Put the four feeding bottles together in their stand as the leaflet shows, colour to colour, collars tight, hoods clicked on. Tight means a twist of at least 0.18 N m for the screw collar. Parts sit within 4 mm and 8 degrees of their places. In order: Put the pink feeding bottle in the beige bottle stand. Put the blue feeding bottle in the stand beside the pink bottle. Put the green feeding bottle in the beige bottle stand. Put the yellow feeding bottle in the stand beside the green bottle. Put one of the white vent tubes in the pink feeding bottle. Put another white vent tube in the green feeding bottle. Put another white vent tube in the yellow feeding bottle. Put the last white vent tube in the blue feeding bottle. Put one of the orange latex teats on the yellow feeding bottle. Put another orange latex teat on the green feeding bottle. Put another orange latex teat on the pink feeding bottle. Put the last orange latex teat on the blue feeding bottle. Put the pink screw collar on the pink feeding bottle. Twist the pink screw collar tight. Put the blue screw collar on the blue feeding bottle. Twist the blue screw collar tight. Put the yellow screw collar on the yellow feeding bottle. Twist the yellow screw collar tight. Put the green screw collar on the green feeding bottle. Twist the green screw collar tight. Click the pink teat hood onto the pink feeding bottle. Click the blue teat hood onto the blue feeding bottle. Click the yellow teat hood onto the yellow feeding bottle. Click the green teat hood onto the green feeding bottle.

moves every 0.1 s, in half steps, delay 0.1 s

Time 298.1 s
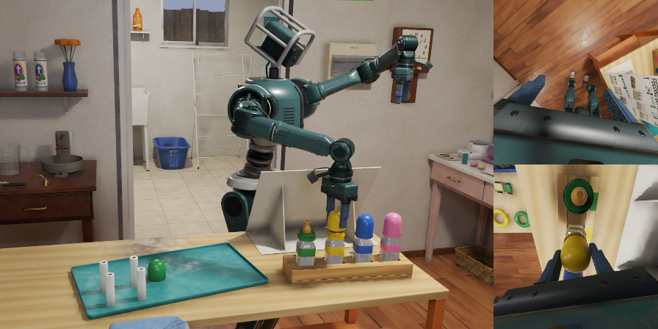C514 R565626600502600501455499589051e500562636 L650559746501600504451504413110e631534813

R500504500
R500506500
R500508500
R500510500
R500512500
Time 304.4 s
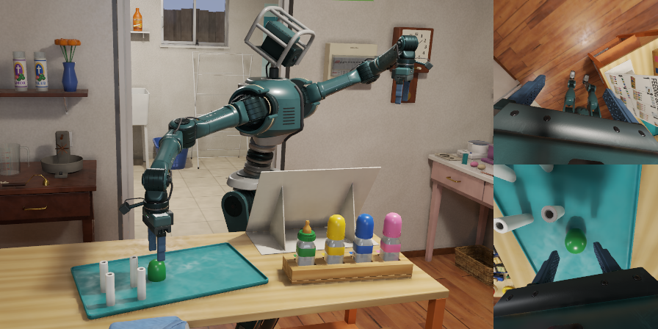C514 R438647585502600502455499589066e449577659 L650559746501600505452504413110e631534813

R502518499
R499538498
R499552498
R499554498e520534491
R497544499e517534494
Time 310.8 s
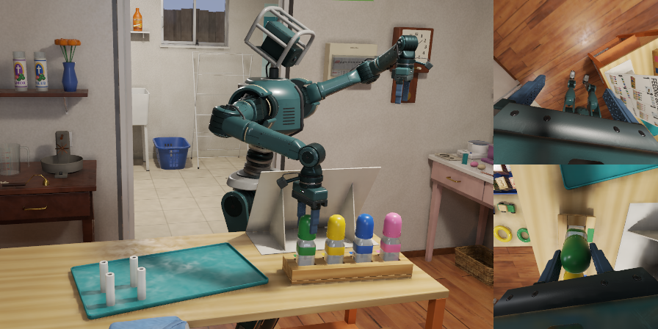C514 R543630596501600502455499589051e483562638 L650559746501600505451504413110e631534813

hold
R500502500
hold
hold
R500502500500498500514
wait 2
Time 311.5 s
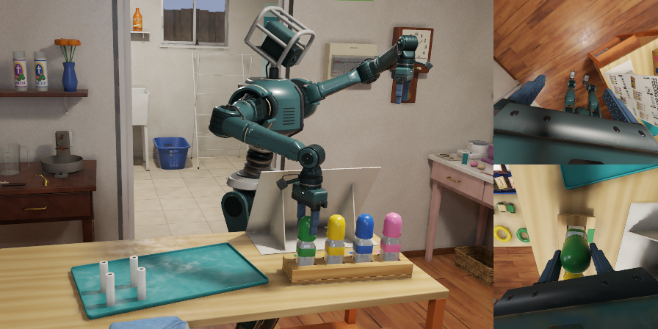C514 R543631596501600502455499589054e483562638 L650559746501600504451504413110e631534813

hold
R500484500
R502456499
R500434500
R499424503
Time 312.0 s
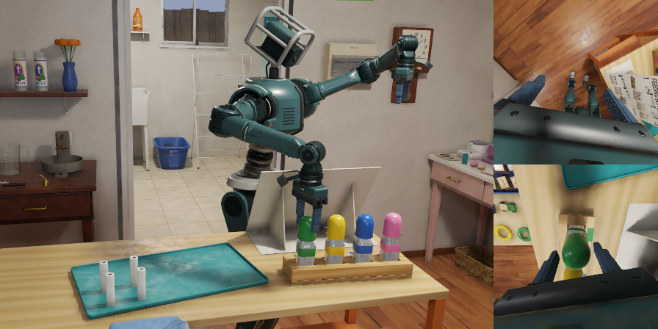C514 R544626596502600501454499589065e483562638 L650559746501600505452504413110e631534813

R492426520
R482436545
R479460554
R482488546
R489504529
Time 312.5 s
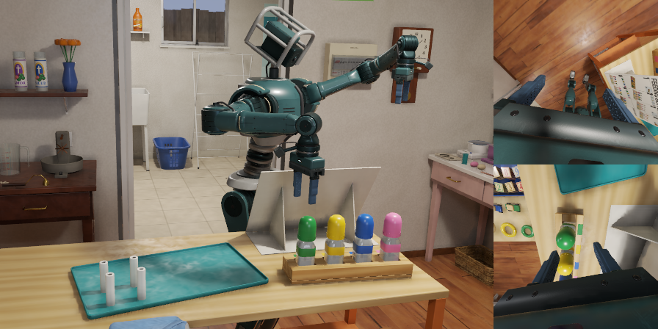C514 R540609604502600501455500589065e476562641 L650559746501600504451504413110e631534812

hold
R499502503
R501500502500500500500
hold
hold
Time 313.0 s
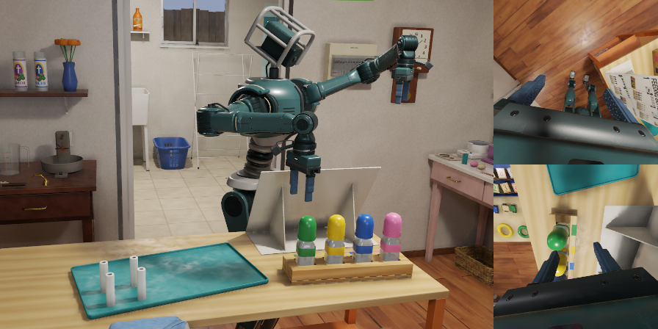C514 R539609608502600501455500589065e473563642 L650559746501600505451504413110e631534813

hold
hold
hold
hold
hold
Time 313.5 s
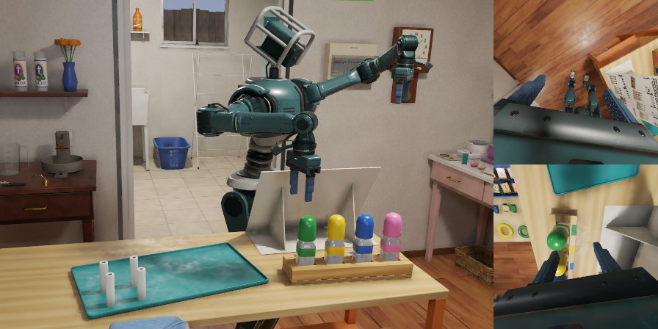C514 R539609608502600501455500589065e473563642 L650559746501600505451504413110e631534813

hold
hold
